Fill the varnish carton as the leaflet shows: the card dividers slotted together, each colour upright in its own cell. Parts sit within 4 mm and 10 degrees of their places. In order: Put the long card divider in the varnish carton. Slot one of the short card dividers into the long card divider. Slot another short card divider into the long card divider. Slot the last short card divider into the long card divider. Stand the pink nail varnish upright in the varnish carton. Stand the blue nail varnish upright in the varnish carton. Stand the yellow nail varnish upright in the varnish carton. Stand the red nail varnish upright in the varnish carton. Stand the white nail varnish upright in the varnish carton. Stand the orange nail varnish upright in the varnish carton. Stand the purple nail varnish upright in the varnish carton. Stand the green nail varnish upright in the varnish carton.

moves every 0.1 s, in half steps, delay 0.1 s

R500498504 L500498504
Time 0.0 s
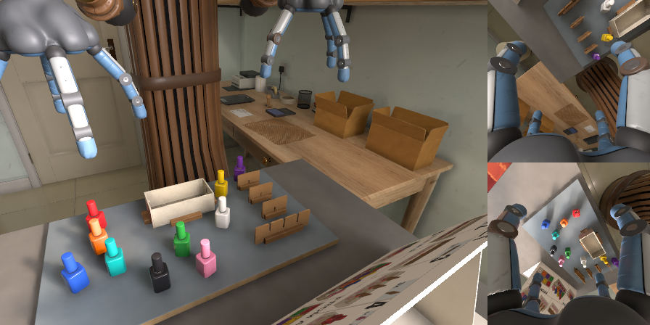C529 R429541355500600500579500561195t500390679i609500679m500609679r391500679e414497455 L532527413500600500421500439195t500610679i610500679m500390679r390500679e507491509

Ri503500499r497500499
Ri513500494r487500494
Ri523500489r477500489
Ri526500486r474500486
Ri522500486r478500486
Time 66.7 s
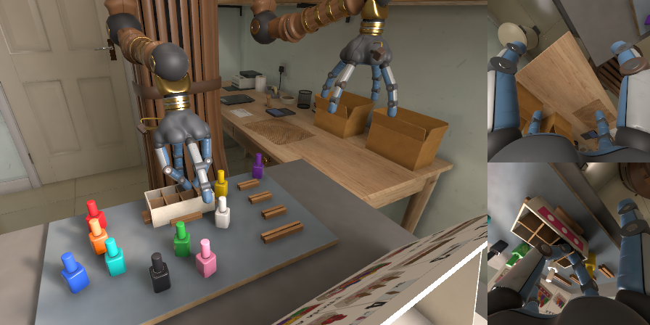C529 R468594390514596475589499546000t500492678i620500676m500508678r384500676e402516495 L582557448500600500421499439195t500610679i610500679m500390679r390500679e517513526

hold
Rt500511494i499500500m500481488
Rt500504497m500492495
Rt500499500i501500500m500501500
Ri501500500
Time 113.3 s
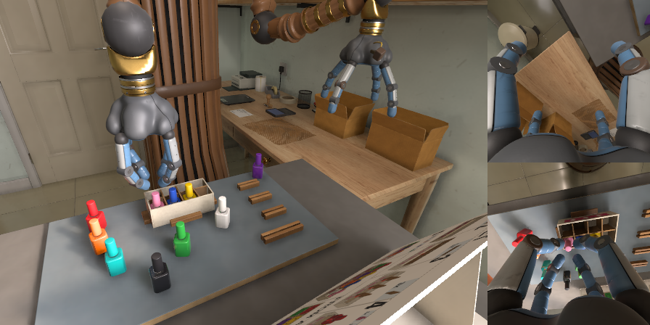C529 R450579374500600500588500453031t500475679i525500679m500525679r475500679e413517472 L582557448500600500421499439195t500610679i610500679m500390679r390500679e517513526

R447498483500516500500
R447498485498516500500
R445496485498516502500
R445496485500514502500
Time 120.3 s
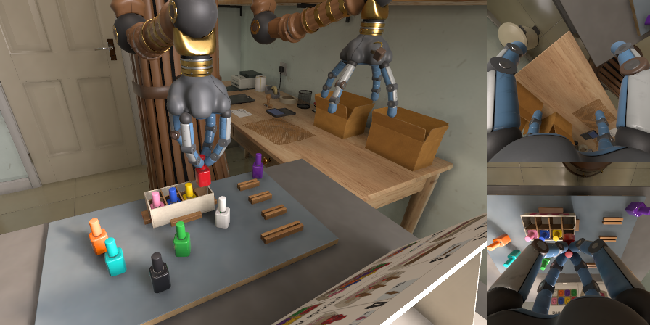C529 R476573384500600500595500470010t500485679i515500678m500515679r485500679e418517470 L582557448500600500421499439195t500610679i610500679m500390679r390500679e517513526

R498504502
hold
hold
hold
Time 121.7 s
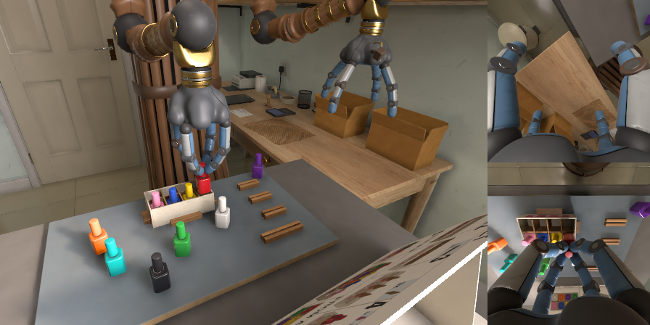C529 R476577384500600500595500469010t500485679i515500678m500515679r485500679e417517470 L582557448500600500421499439195t500610679i610500679m500390679r390500679e517513526

R500508502
R500508502
R498508502t500511494m500485492r515499492
R498508502
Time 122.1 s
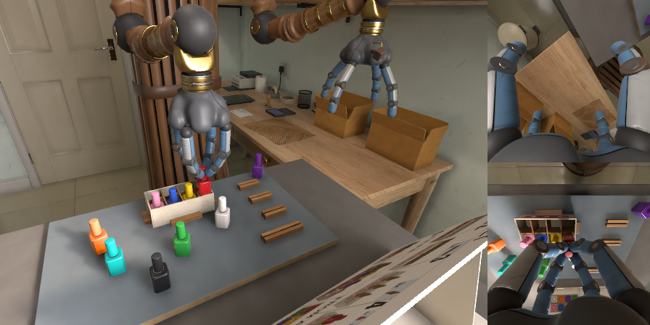C529 R476579384500600500595500469010t500485679i515500678m500515679r485500679e417517470 L582557448500600500421499439195t500610679i610500679m500390679r390500679e517513526

R498508502
R498510502
R500510504
R500508504
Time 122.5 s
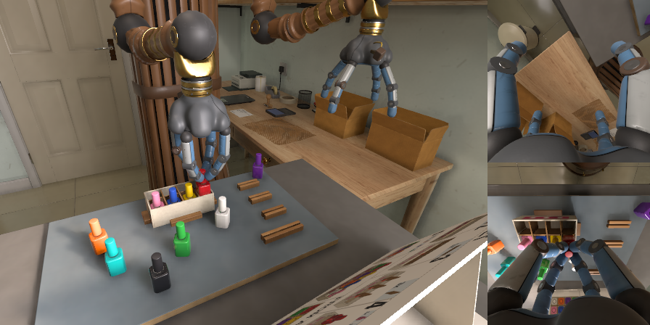C529 R476582384500600500595500469010t500485679i515500678m500515679r485500679e417517471 L582557448500600500421499439195t500610679i610500679m500390679r390500679e517513526

R500508502
R500510502
R500510502
R500510502
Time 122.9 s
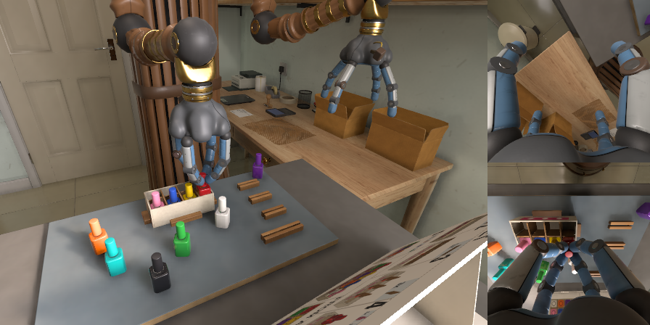C529 R476584384500600500595500469010t500485679i515500678m500515679r485500679e417517471 L582557448500600500421499439195t500610679i610500679m500390679r390500679e517513526

R498510502
R498508502
R498508502
R500508502
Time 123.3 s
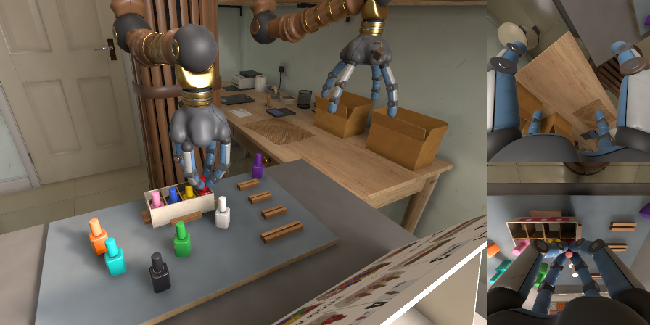C529 R476587384500600500595500469010t500485679i515500678m500515679r485500679e417517471 L582557448500600500421499439195t500610679i610500679m500390679r390500679e517513526

R500506502
R500504502
hold
hold
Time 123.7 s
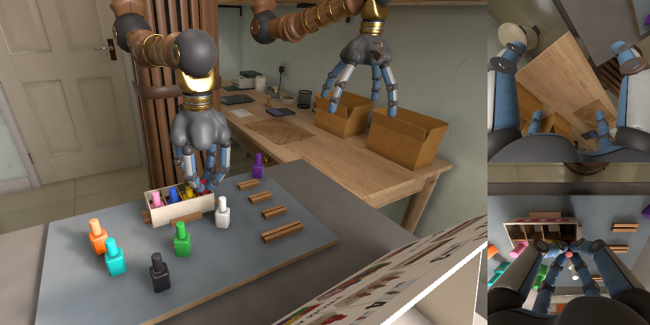C529 R476588384500600500595500469010t500485679i515500678m500515679r485500679e417517471 L582557448500600500421499439195t500610679i610500679m500390679r390500679e517513526

Rt500508495i490500494m500489494r511500493
Rt500503498i496500498m500496498r504500498
Rt500499500i501500500m500501500r499500500
Rt500499500i501500500m500501500r499500500
Rt500498500i502500500m500502500r498500500
Rt500498500i502500500m500502500r498500500
Rt500496500i504500500m500504500r496500500
Rt500497500i503500500
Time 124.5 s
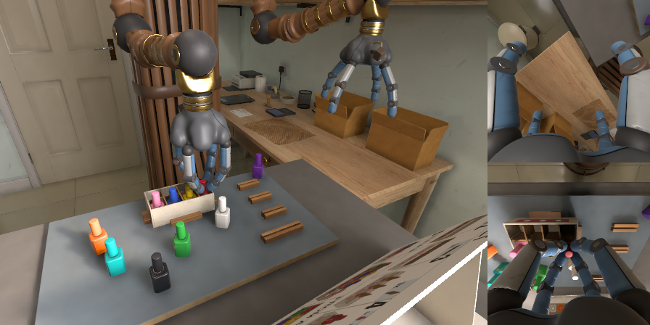C529 R476588384500600500595500469017t500482679i518500679m500518679r482500679e417517471 L582557448500600500421499439195t500610679i610500679m500390679r390500679e517513526

Ri501500500
hold
Rm500500499
hold
Ri501500500
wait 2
R500494502
R500488502
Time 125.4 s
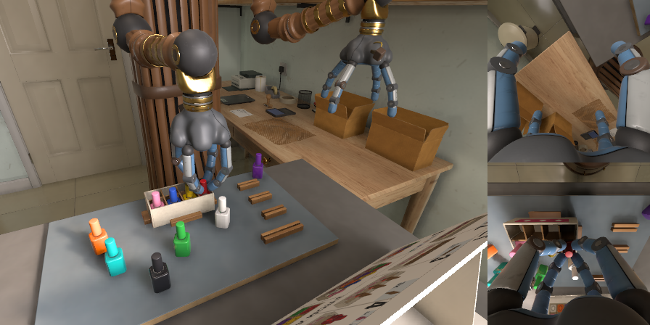C529 R476588384500600500595500469021t500479679i521500679m500520679r479500679e417517471 L582557448500600500421499439195t500610679i610500679m500390679r390500679e517513526

R500480502
R498476502t500497500i503500500m500503500r497500500
R498474504t500495500i504500500m500505500r495500500
R500474502500504502500t500496500r496500500
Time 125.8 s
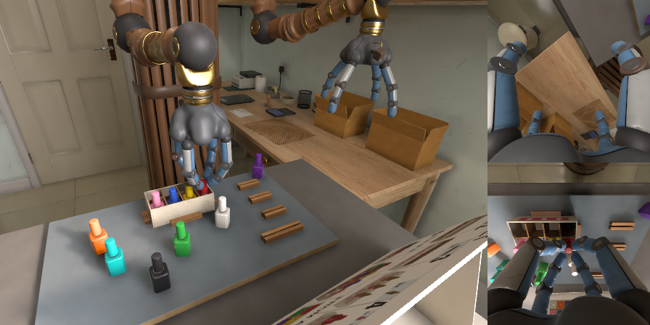C529 R476585384500600500595500469022t500479679i521500679m500521678r479500679e417517471 L582557448500600500421499439195t500610679i610500679m500390679r390500679e517513526

R506472492500514502500
R513474483500524500500
R519482477500530500500
R521492477500534500500
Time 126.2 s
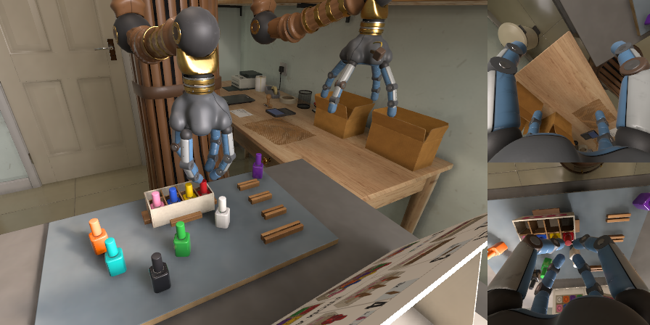C529 R477579382500600499592500460031t500475679i525500679m500525679r475500679e418517469 L582557448500600499421499439195t500610679i610500679m500390679r390500679e517513526

R522498475500534500500
R520498475500534500500
R519496477500534498500
R519498479500534498500
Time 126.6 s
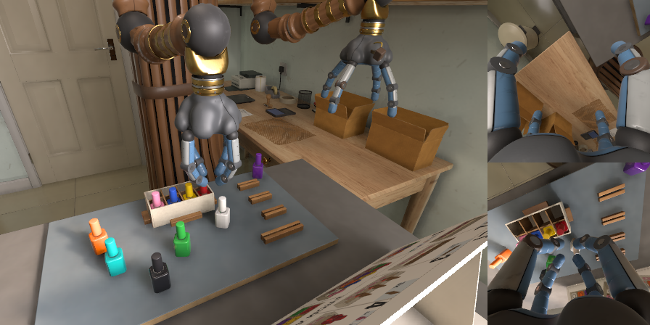C529 R482578376499600500578501437031t500475679i525500679m500525679r475500679e423515462 L582557448500600500421499439195t500610679i610500679m500390679r390500679e517513526

R522500475498534500500
R522506475498532500500
R515512481500522500500
R506518492500510500500
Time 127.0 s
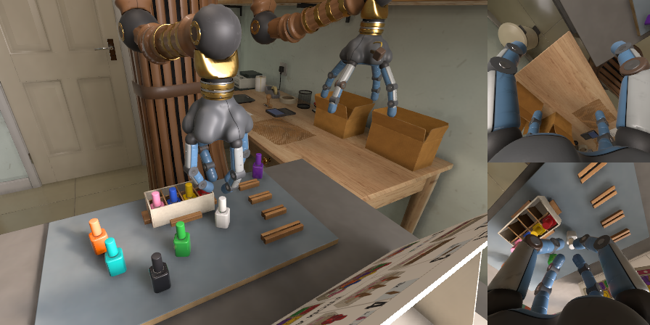C529 R487579371499600500559500419031t500475679i525500679m500525679r475500679e427514457 L582557448500600499421499439195t500610679i610500679m500390679r390500679e517514526

R502512498
hold
hold
hold
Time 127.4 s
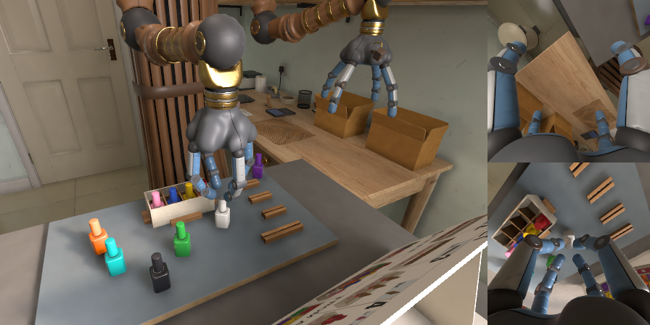C529 R488582369499600500555501417031t500475679i525500679m500525679r475500679e429513455 L582557448500600500421499439195t500610679i610500679m500390679r390500679e517514526

hold
hold
R500504502
R498508502
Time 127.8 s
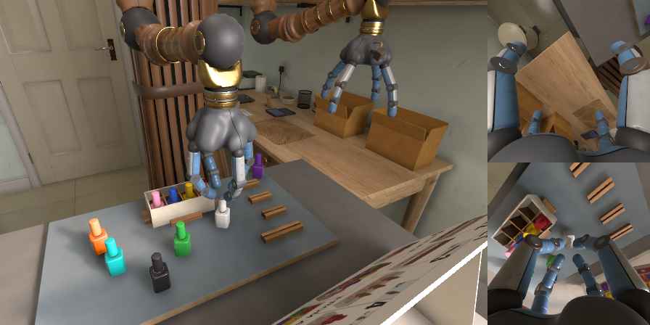C529 R488582369499600500555500417031t500475679i525500679m500525679r475500679e429513455 L582557448500600500421499439195t500610679i610500679m500390679r390500679e517514526

R498512502
R500516502500498500500
R500518502
R500516502
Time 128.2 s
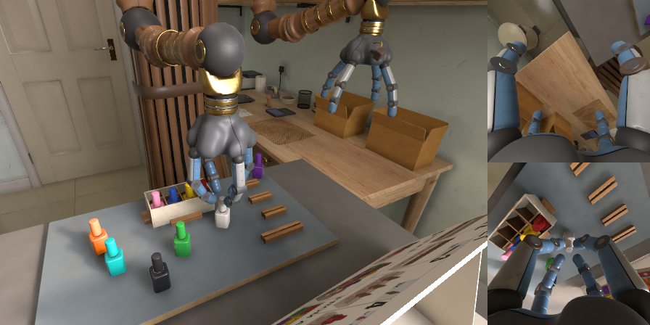C529 R488586369499600500556501417031t500475679i525500679m500525679r475500679e429513455 L582557448500600499421499439195t500610679i610500679m500390679r390500679e517514526

R498514502
R498512502498498500500
R498506502
hold
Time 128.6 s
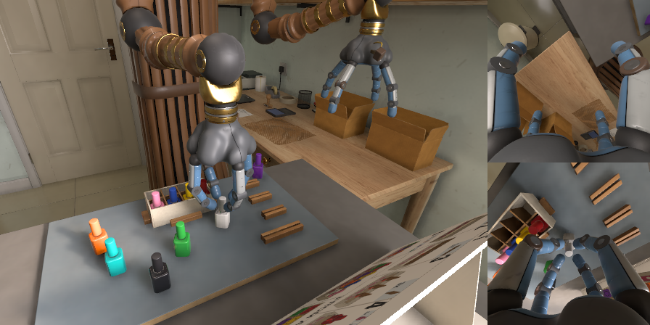C529 R488589369499600500557500418031t500475679i525500679m500525679r475500679e429513455 L582557448500600500421499439195t500610679i610500679m500390679r390500679e517514526

R500498502
Rt500505500i495500500m500496500r505500500
hold
Rt500505500i495500500m500496500r505500500
Rt500505500i495500500m500495500r506500500
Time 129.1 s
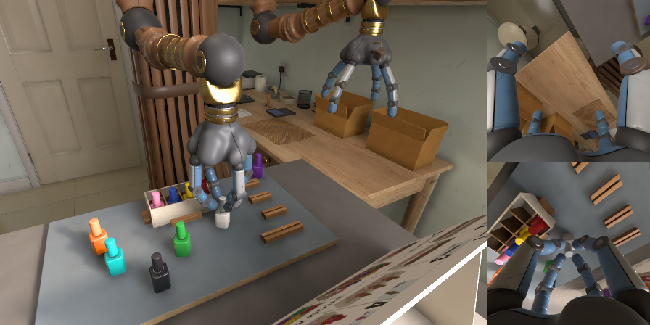C529 R488589369499600499557500418025t500478679i522500679m500523679r478500679e428513456 L582557448500600500421499439195t500610679i610500679m500390679r390500679e517514526

Rt500505500i495500500m500495500r506500500
Rt500505500i495500500m500495500r506500500
Rt500505500i494500500m500495500r506500499
Rt500501500i499500500m500495500r501500499
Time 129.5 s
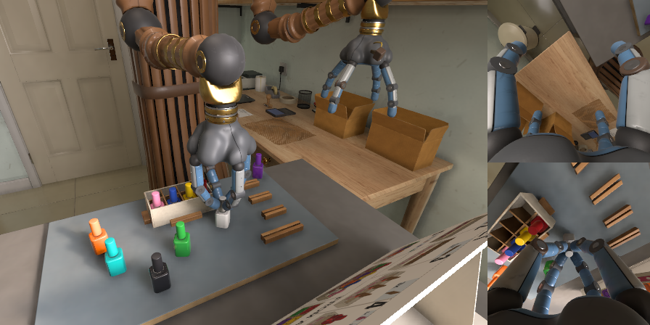C529 R488589369499600499557500418015t500484679i517500679m500518679r483500680e428513456 L582557448500600500421499439195t500610679i610500679m500390679r390500679e517514526

Rt500503498i495500497m500496498r506500497
Rt500507495i489500493m500490494r512500493
Rt500511493i484500490m500486490r517500490
Rt500507496i489500494m500490494r512500493
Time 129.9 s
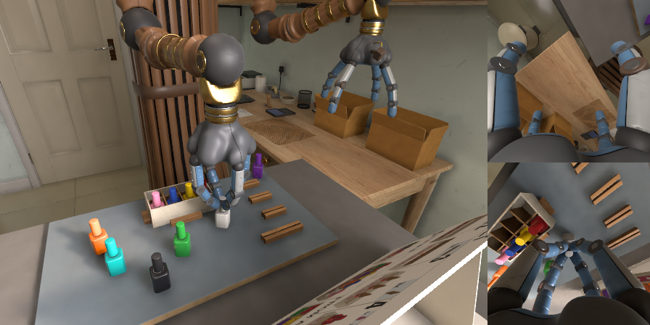C529 R488589369499600499557500418012t500485679i516500679m500516679r484500680e428513456 L582557448500600500421499439195t500610679i610500679m500390679r390500679e517514526

hold
hold
R498490502
R500482502
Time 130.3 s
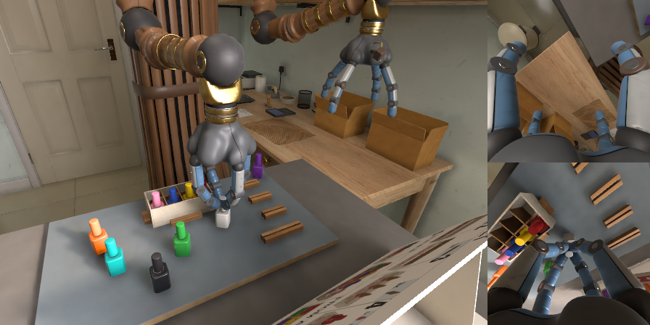C529 R488589369499600499557500418011t500485678i515500679m500516678r485500679e428513456 L582557448500600500421499439195t500610679i610500679m500390679r390500679e517514526

R500472500
R500464500
R500450502
R500442504502496500500
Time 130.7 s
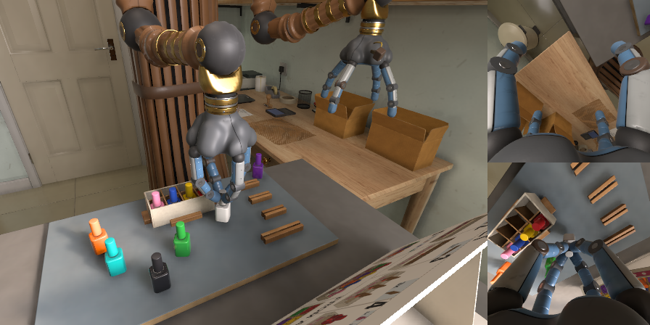C529 R488583369499600499557500418011t500485678i515500679m500516678r485500679e428513456 L582557448500600500421499439195t500610679i610500679m500390679r390500679e517514526

R500440504502490500500
R498442502500486500500t500508496i487500493m500488494r514499493
R488448503500480500500t500509495i486500492m500487493r515499492
R473456508502476500500t500510495i485500492m500486492r516499491
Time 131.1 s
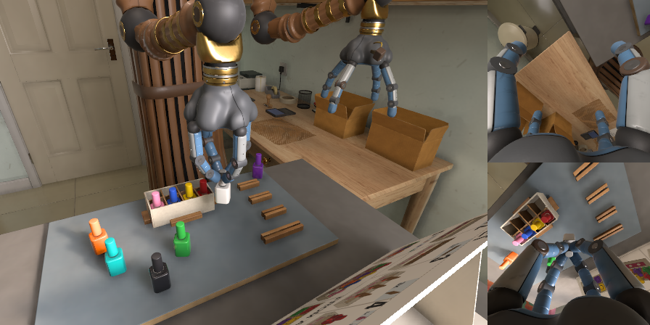C529 R488571370500600499562500422011t500485679i515500679m500516678r485500679e429513455 L582557448500600500421499439195t500610679i610500679m500390679r390500679e517514526

R457474511502474500500
R447490515500472500500
R441500516500474502500
R439500516500474502500
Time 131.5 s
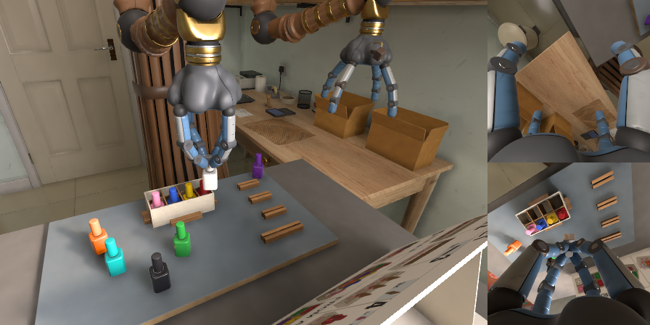C529 R480565372500600500577499436011t500486679i515500679m500516678r485500679e424515459 L582557448500600500421499439195t500610679i610500679m500390679r390500679e517514526

R441500516500474500500
R441500516500474500500
R441500516500476502500
R439498516502478502500
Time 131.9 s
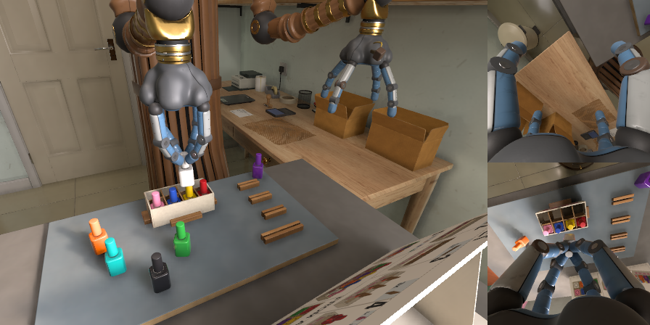C529 R467565375500600499588499453011t500486679i515500679m500516678r485500679e418516466 L582557448500600500421499439195t500610679i610500679m500390679r390500679e517513526

R441498516502480500500
R445500517500484500500
R451510515500488502500
R459522513500492502500
